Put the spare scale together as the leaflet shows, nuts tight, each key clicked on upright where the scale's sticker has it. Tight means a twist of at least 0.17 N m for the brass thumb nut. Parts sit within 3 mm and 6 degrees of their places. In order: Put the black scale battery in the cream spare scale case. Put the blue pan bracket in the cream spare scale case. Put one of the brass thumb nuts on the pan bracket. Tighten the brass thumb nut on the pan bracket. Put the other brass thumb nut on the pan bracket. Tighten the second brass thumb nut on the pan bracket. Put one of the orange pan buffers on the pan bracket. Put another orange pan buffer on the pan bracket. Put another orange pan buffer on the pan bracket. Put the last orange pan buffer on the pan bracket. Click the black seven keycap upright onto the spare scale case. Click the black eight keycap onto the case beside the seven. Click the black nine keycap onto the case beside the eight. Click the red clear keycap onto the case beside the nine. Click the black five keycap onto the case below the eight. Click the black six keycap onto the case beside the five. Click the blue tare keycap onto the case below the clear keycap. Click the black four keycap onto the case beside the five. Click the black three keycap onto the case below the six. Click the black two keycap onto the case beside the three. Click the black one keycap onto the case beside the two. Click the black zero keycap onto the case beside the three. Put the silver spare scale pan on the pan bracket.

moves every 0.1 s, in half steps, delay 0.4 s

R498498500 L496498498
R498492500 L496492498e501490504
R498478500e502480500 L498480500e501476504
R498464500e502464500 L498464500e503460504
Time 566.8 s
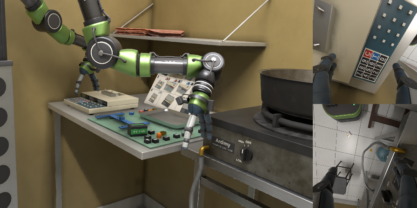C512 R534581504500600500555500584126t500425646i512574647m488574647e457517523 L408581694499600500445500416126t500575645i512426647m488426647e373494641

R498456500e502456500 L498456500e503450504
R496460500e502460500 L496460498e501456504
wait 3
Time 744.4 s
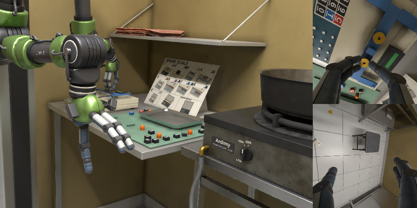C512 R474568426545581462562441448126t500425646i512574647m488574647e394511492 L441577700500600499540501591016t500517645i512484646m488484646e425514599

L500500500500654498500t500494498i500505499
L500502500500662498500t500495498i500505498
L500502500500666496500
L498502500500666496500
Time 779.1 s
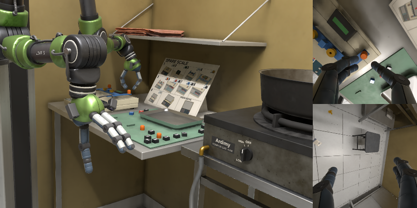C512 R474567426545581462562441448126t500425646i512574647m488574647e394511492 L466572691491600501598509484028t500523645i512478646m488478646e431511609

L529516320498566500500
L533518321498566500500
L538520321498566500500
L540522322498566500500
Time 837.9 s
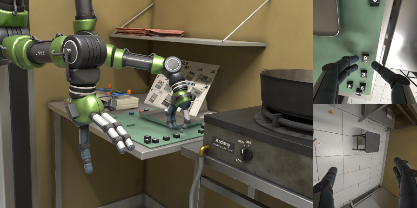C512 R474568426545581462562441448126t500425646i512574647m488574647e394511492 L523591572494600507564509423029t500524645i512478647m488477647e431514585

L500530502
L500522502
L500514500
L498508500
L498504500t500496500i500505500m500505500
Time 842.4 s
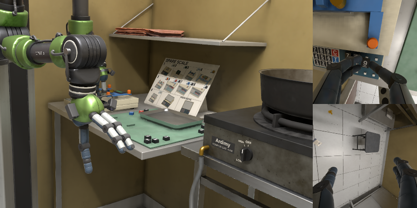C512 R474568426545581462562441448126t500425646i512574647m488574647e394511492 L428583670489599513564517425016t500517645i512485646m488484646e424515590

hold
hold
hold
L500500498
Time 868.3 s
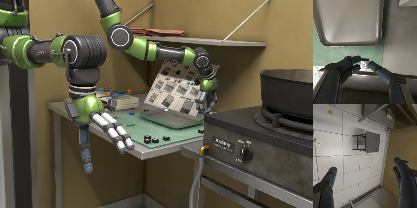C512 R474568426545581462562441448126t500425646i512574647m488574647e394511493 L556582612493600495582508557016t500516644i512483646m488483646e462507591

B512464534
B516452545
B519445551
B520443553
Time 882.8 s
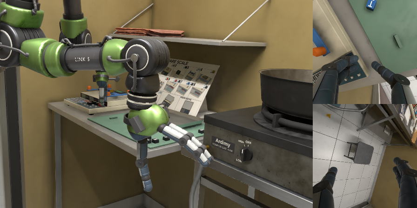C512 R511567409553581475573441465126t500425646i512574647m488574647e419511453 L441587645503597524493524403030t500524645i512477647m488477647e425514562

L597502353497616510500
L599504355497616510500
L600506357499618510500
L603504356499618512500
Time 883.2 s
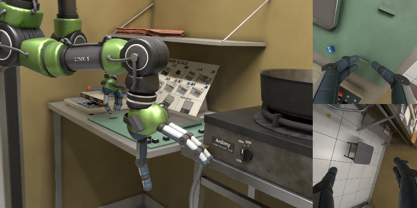C512 R511567410553581475573441465126t500425646i512574647m488574647e419511453 L455589625513597519443523421030t500524645i512477647m488477647e422515551

L603500352499618512500
L610496346500616512500
L614492345500616512500
L612490349502608512500
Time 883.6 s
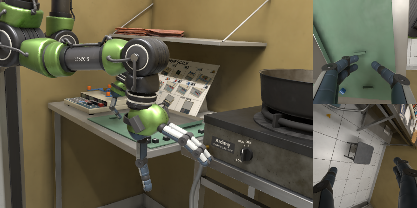C512 R511567410553581475573441465126t500425646i512574647m488574647e419511453 L470590603516598509407518469030t500524645i512477647m488477647e417514546

L602490358504598515500
L582496379504578515500
L562502405504558513500
L540506435505538511500
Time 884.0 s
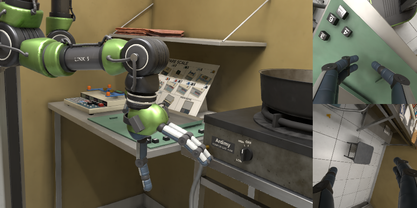C512 R511567410553581475573441465126t500425646i512574647m488574647e419511453 L486589580511599501405511530030t500524645i512477647m488477647e417515550

L526510457505522509500
L515512476505512507500
L510514487
L507514495504502502500
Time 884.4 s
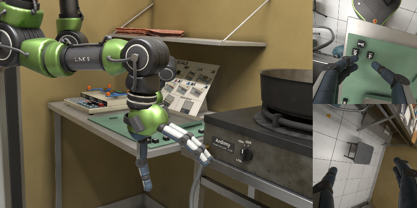C512 R511567410553581475573441465126t500425646i512574647m488574647e419511453 L500588559503600500431502572030t500524645i512477647m488477647e429514551

L504512497
L502508498502500502500
hold
hold
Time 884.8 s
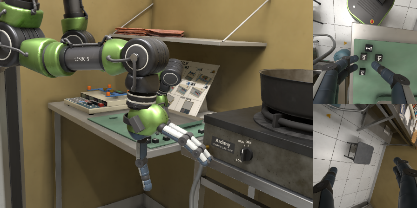C512 R511567410553581475573441465126t500425646i512574647m488574647e419511453 L502589555499600502436498577030t500524645i512477647m488477647e432514550

hold
hold
hold
L502506498
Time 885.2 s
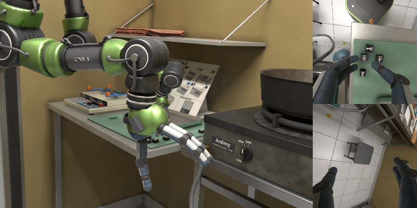C512 R511567410553581475573441465126t500425646i512574647m488574647e419511453 L502590555498600503437496577030t500524645i512477647m488477647e433514550

hold
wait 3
L502518496505500505500
L503532494509498509500
L503540492511498509500
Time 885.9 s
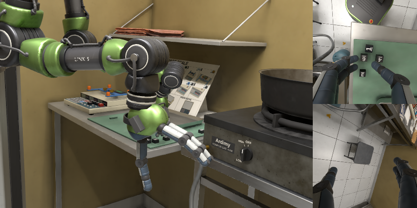C512 R511567410553581475573441465126t500425646i512574647m488574647e419511453 L502591555498600503436496577030t500524645i512477647m488477647e433514550

L503536492
L503528494
L502520498
L502514498
L502510498t500496500i500505500m500505500
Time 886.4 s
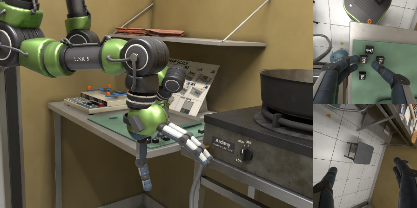C512 R511567410553581475573441465126t500425646i512574647m488574647e419511453 L502594555495600507436492577030t500524645i512477647m488477647e437514549

Lt500495500i500506500m500506500
Lt500495500i500506500m500506500
Lt500495500i500506500m500506500
Lt500495500i500505500m500505500
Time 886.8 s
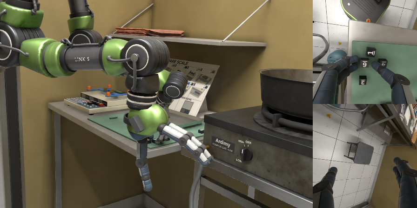C512 R511567410553581475573441465126t500425646i512574647m488574647e419511453 L502598555494599509436489576030t500524645i512477647m488477647e439513549

Lt500498499i500501499m500502499
Lt500495497i500503498m500503498
Lt500492496i500506497m500506497
L502500498
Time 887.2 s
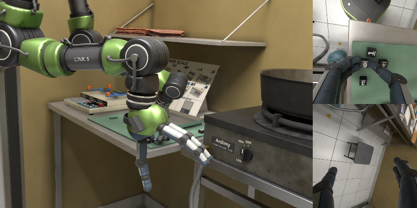C512 R511567410553581475573441465126t500425646i512574647m488574647e419511453 L502598554494599508436490576018t500518646i512484647m488484647e439513549

L500478502495500495500t500493498
L495456507491502493500
L480442528489502491500
L462446550
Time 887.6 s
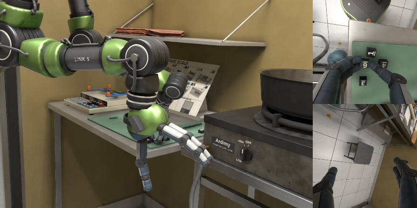C512 R511567410553581475573441465126t500425646i512574647m488574647e419511453 L502598555494599508436490576016t500517644i512484646m488484646e439513549

L435460581
L416472608
L401478629502500500500
L394480640504500502500
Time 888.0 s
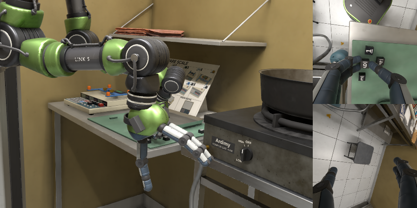C512 R511567410553581475573441465126t500425646i512574647m488574647e419511453 L501593556497600505436494577016t500517645i512484646m488484646e434514550

L391482646
L389484649506500503500
L391486650505500505500
L393488650
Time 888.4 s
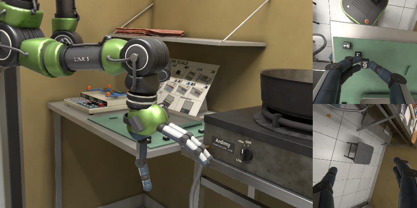C512 R511567410553581475573441465126t500425646i512574647m488574647e419511453 L488587573499600502436497577016t500517645i512484646m488484646e416514551

L395488648505498505500
L397488646
L397488644507498505500
L401488647
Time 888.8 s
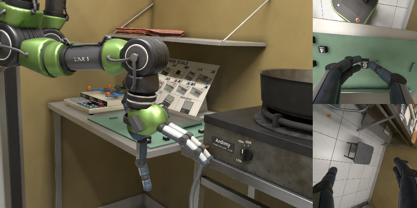C512 R511567410553581475573441465126t500425646i512574647m488574647e419511453 L473584593498600503436496577016t500517645i512484646m488484646e409513546

L399492651
L398496657506500503500
L392502658505500505500
L390506654
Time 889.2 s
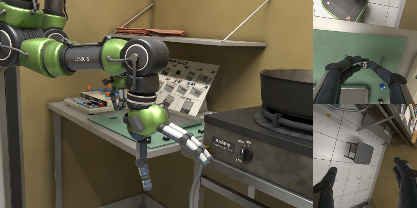C512 R511567410553581475573441465126t500425646i512574647m488574647e419511453 L455582619497600504436494576016t500517645i512484646m488484646e413514540

L394512642505498505500
L406518625
L428522596
L451524566504500502500
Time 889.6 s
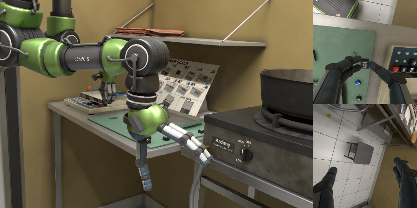C512 R511567410553581475573441465126t500425646i512574647m488574647e419511453 L439581642496600506436493576016t500517645i512484646m488484646e421515548

L473522539
L490520519
L497516506t500497499i500504499m500504499
L502512500
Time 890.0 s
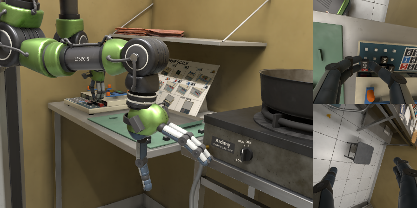C512 R511567410553581475573441465126t500425646i512574647m488574647e419511453 L424584661494600507435491576016t500517645i512484646m488484646e424514560

L502508498
hold
L502502496
hold
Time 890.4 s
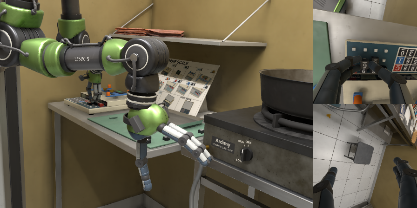C512 R511567410553581475573441465126t500425646i512574647m488574647e419511453 L422587664494599508435490576016t500517645i512484646m488484646e425514563

hold
hold
hold
hold
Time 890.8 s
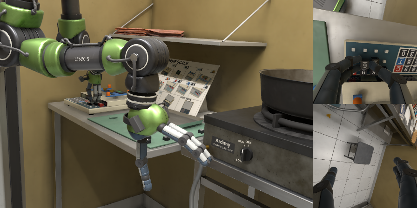C512 R511567410553581475573441465126t500425646i512574647m488574647e419511453 L421588664494599508435490576016t500517645i512484646m488484646e425514563

hold
hold
hold
L502504496500502500500
L502508496500504500500
hold
L502506496500504500500
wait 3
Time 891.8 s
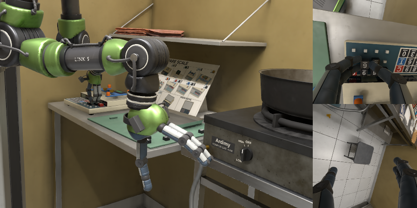C512 R511567410553581475573441465126t500425646i512574647m488574647e419511453 L421588664494599508436490576016t500517645i512484646m488484646e425514562

hold
L502500500498502498500
L504500500496502498500
L504500502496504498500
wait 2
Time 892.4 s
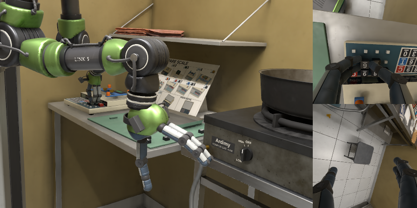C512 R511567410553581475573441465126t500425646i512574647m488574647e419511453 L421589664494599508437490577016t500517645i512484646m488484646e424514562

hold
hold
Lt500498499i500502499m500502499
Lt500499500i500501500m500501500
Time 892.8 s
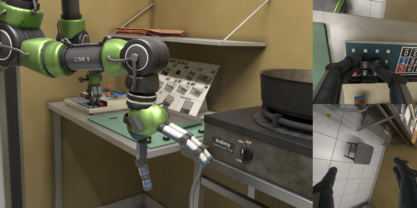C512 R511567410553581475573441465126t500425646i512574647m488574647e419511453 L422589664496600506439492579016t500517645i512484646m488484646e424514563

Lt500501500i500499500m500499500
Lt500503500i500497500m500497500
Li500498500m500498500
hold
L502498498
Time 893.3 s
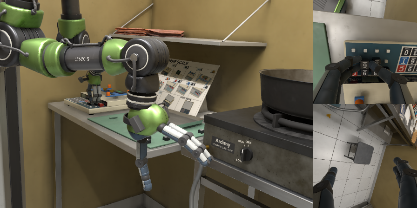C512 R511567410553581475573441465126t500425646i512574647m488574647e419511453 L422589664496600506439492579017t500517645i512483646m488483647e424514563

L502496500t500503501
L502492500496498498500
L504490502491492493500t500501501i500499500m500499500
L503488504487490490500t500494501i500505500m500505500
